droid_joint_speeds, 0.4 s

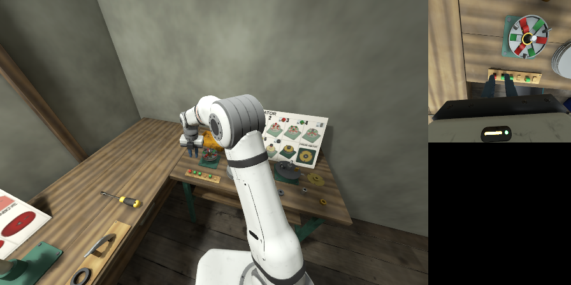R joints -31 33 89 0 57 34, 559 302 119, 1 0 -100, -4 -100 0, 21. Torso joints 380. Base. Camera 9 156 662, 77 5 -63, 7 -100 0

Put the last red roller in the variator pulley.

[-0.14, 0.08, 0.19, 0.00, -0.26, 0.51, 0.81, 0.000, 0.000, 0.000, 0.000]
